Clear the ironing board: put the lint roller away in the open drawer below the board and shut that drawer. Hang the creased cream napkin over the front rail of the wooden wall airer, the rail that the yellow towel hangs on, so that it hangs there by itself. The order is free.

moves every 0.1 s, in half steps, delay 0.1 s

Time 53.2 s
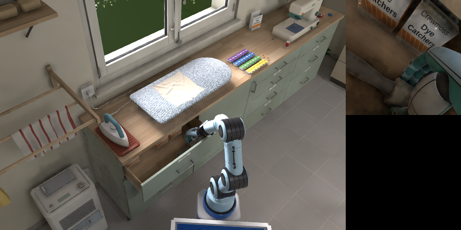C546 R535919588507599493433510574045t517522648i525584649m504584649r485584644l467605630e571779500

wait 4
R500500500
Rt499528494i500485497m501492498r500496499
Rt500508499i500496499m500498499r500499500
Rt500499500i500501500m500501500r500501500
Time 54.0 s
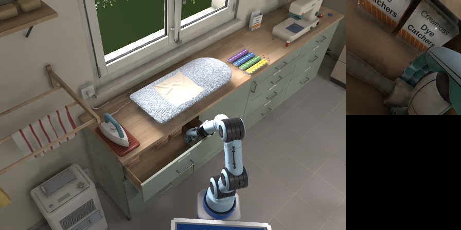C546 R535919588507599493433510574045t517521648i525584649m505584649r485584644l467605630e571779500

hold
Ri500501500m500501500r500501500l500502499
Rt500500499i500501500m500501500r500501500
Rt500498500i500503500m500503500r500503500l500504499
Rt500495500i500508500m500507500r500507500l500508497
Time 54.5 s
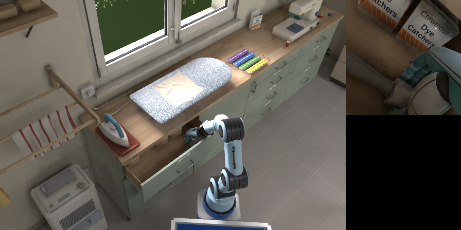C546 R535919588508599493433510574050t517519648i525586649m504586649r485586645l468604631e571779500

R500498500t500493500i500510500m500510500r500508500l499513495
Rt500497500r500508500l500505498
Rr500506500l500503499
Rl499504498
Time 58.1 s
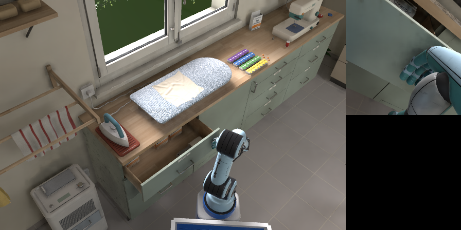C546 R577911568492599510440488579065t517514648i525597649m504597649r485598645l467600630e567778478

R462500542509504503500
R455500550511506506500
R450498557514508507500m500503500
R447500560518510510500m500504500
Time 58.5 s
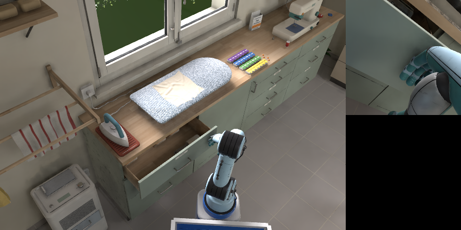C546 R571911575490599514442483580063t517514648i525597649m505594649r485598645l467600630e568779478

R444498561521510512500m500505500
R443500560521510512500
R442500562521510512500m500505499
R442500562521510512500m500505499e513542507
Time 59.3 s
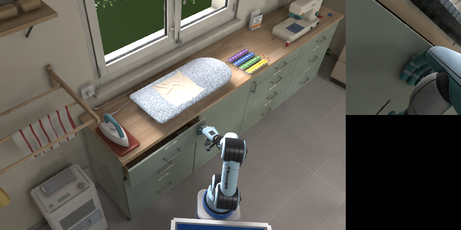C546 R552911596480591537455458579064t517514648i525597649m505595648r485598645l467600630e572791479

R449500554
R456500546509504505500m500507501
R466500537
R473500529
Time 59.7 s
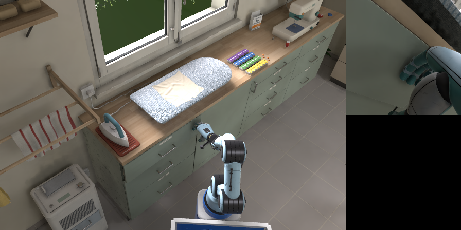C546 R544911605478587544460451577065t517514648i525597649m505597649r485598645l467600630e574798482

R479500522m500505501
R483498517
R489498513
R492500512m500504500
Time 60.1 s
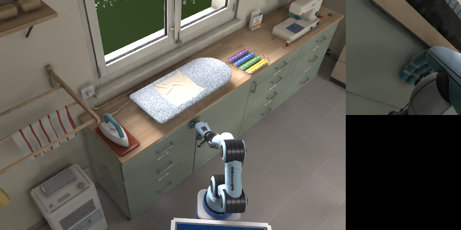C546 R540911609477587544461450577065t517514648i525597649m505598650r485598645l467600630e574800485

R493500508e501514498
R493500508m500503500e500516494
hold
Rm500506501
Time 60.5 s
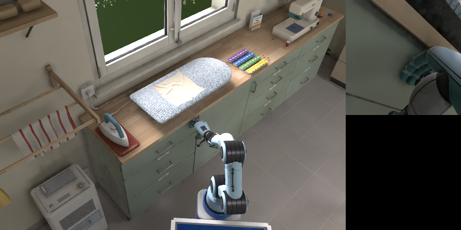C546 R540911610477586545461449577063t517514648i525596649m505595649r485598645l467600630e574801484

hold
Rm500508501
Ri501503500m500509501
hold
R506498494t500498500i501506500m500512500r500502500l500502500
R521490476t500494500i501511500m500517500r500506500l500505500
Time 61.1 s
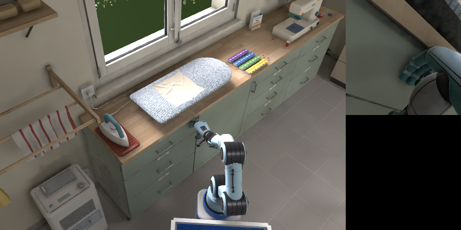C546 R539911610477586546461449577062t517514648i525595649m505594649r485598645l467600630e574802484

R539468455t500494500i500512500m500518500r500506500l501503501
R554444437495498496500i500505500m500513500
R551416440491496495500i499499500m500497500l500501500
R532388458487494493500m500492500
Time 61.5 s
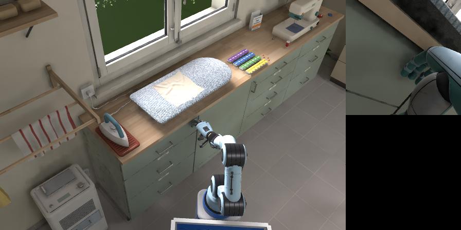C546 R544907604477586545460449577083t517509648i525607649m505613649r485604645l467605630e574799477

R512370479484492492500i500498500m500491500
R499360491482490490500
R495356496482490490500
R494354498482490490500
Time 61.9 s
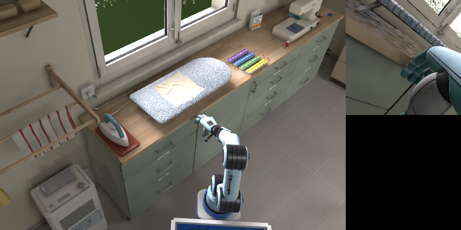C546 R548887599479590539456456578078t517508648i525604649m505604649r485604645l467605630e572786466

R490356503482490491500
R485358507482490490500
R472362518481490489500
R457368531481490489500
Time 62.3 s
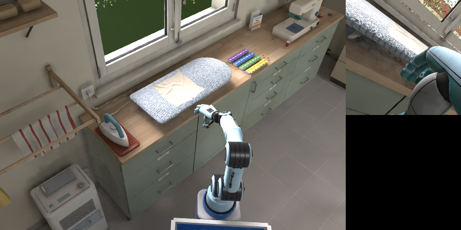C546 R546861599483594528448467579078t517508648i525604649m505604649r485604645l467605630e573773461

R438384548479490488500
R420404565481490487500
R405430577481492487500
R395454586485492488500
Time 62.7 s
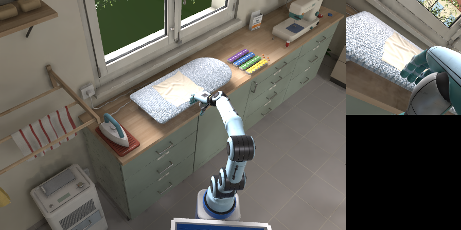C546 R538844604488598518442478579078t517508648i525604649m505604649r485604645l467605630e576769468

R389476590486492491500
R386490593488494492500
R386500593488494492500
R386504593490494492500
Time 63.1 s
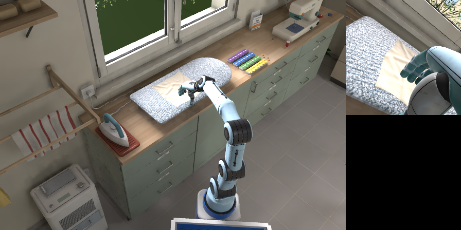C546 R520838618494599509438490578078t517508648i525604649m505604649r485604645l467605630e574766489

R388508594489494494500
R388514594489494494500
R402524586491496495500
R420542569495496496500
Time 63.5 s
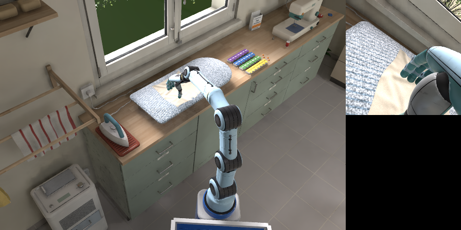C546 R502839633499600502435498576078t517508648i525604649m505604649r485604645l467605630e565768512

R447550549
R465554534
R479542522
hold
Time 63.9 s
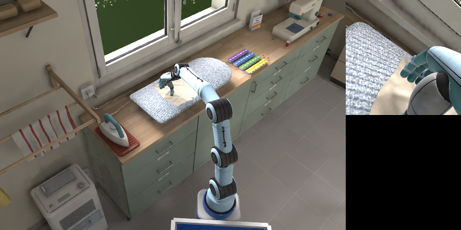C546 R491846643502600499434502575078t517508648i525604649m505604649r485604645l467605630e558772526

R496510505
hold
hold
hold
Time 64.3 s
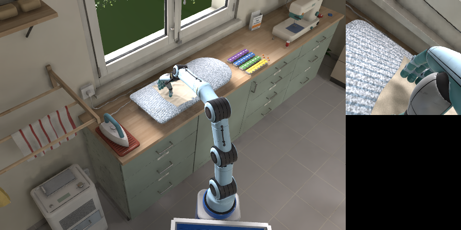C546 R490850644501600499434501575078t517508648i525604649m505604649r485604645l467605630e557773527

R501502498
R506508496
R509514493501502503500
R508520494
R506522496
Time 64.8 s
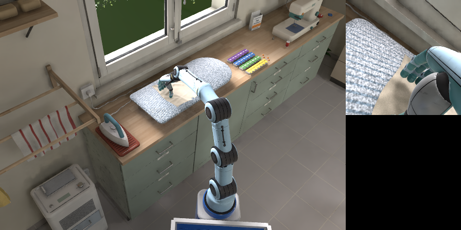C546 R491851644500600500434500575078t517508648i525604649m505604649r485604645l467605630e557773527

R503518499500500500500
R500514500
R500514500
hold
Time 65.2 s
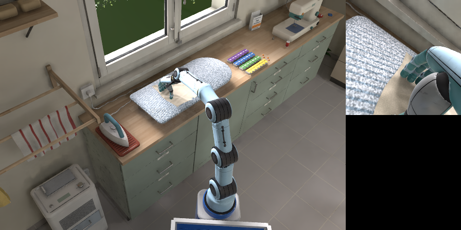C546 R491853644500600500434499575078t517508648i525604649m505604649r485604645l467605630e558773526

Rt501500500
R501512498
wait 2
Rt500504500i500496500m500496500r500496500l500500499
Rt500506500i500495500m500495500r500495500l500498499
Ri500495500r500495500l500499499
Ri500495500r500495500
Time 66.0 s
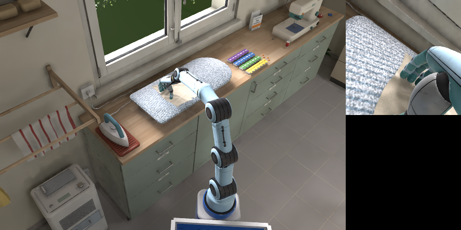C546 R491853644500600500434500575075t517509648i525601649m505602649r485600645l468600632e558773526

Rt501506500i500495500m500495500r500495500
Rt501506500i500495500r500495500l499504498
R501510498i500495500m500495500r500495500l499509498
Rt500506500i500495500m500496500r500495500
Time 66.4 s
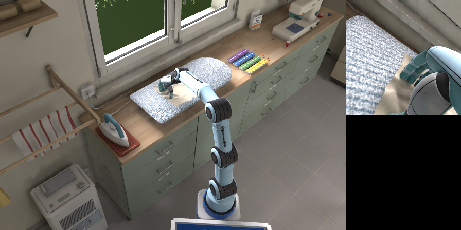C546 R491853644500600500434500575070t517511648i525598649m505598648r485594645l469599632e558773526

Rt500506500i500495500m500496500r500495500
R501512498t500506500i500495500m500496500r500495500
Rt500506500i500495500m500496500r500495500
Rm500496500r500495500
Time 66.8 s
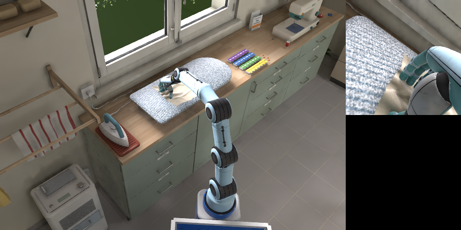C546 R491853644500600500434500575064t517514648i525596649m505594649r485588645l468606630e558773526

Rt501506500i500495500m500496500r500495500
R500510500m500496500r500495500
Ri500495500m500496500r500495500
Rt500505500i500495500m500496500r500495500
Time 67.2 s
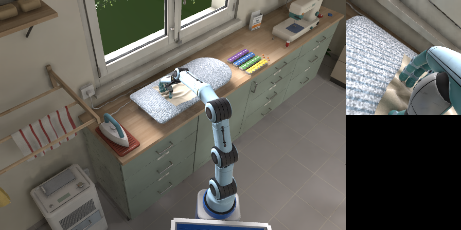C546 R491853644500600500434500575058t517516648i525595649m505589649r485581645l468606630e558773526

R501512498t500505501m500496501r500495500
Ri500495500m500496501r500495500
Rt500505500i500495500m500496500r500495500
R500512500t500506500i500495500m500495500r500495500
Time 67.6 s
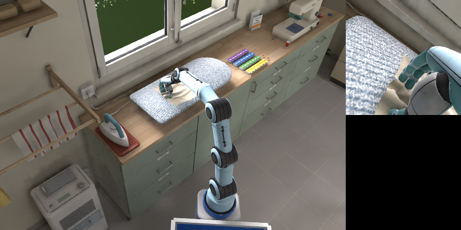C546 R491853644500600500434500575052t517518648i525591649m505585649r485575645l468606630e558773526

Ri500495500m500495500r500495500
R500510500t500506500i500494500m500495500r500495500
Rt500507500i500494500m500495500r500495500
Rt500508500i500494500m500495500r500495500
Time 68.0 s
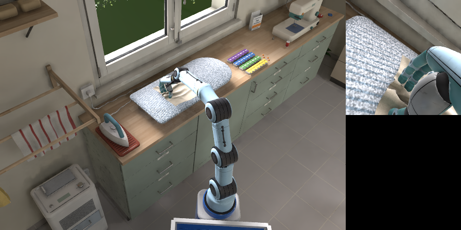C546 R491853644500600500434500575045t517520649i525587650m505579649r485569645l467606630e558773527

Rt501508500i500493500m500495500r500495500
Rt501509499i500493499m500495499r500495500
Rt501509499i500493499m500494500r500495500
Rt500509499i500493500m500495500r500494500
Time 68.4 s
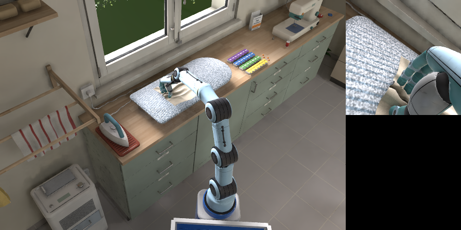C546 R491853644500600500434500575035t517524649i525580649m505572649r485563645l467606630e558773527

Rm500495500r500495500
Rt500508499i500495500m500495500
Rt500506500i500494500m500495500
Rt500505500i500494500m500495500
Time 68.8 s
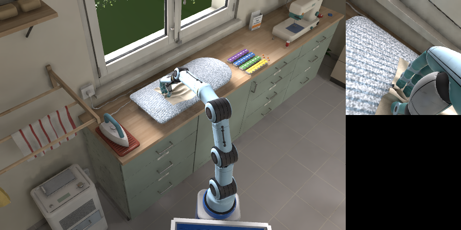C546 R491853644500600500434500575021t518532648i525575650m505566649r486558645l467606630e558773527

R501512496t500505500i500493500m500495500
Rt500505500i500498499m500495500
Rt500505500m500495500
Rt500505500
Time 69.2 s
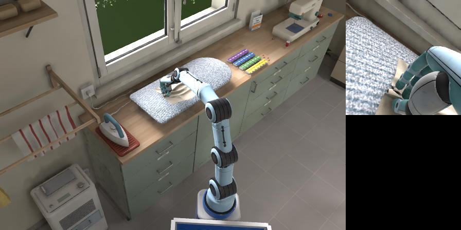C546 R491853644499600501434499575011t518538648i525573650m505560649r486557645l467606630e558773526

Rt500505500
Rt500505500
R500512500t500506500
Rt500506500
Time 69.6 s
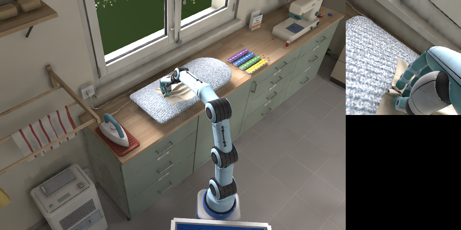C546 R491853643500600500434500575006t517541649i525572649m505558650r486557645l467606630e558773526

Rt500507499
R499512502t500509499
R499510502t500509499
Rt500510498
Rt500511498r500502500
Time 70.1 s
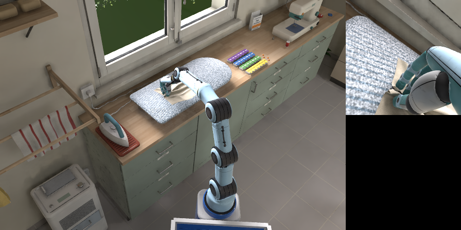C546 R491853643500600499434501575004t518543650i525572649m505558650r486557645l467606630e558773527

Rt501512496i500497499m500497498r500501500
Rt501516495i499494499m500495498l500501500
Rt502518493i499493498m500494497
Rm501494497
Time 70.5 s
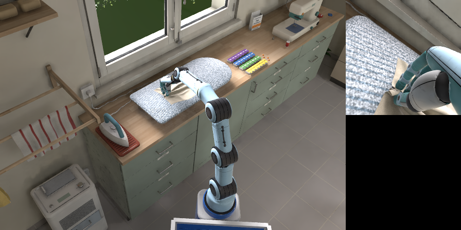C546 R491853644500600499434501575000t518548649i525570649m504559650r486558645l467606630e558773527

Ri500495498
R500510500
hold
hold
R498510499
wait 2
R498498499
R498482499
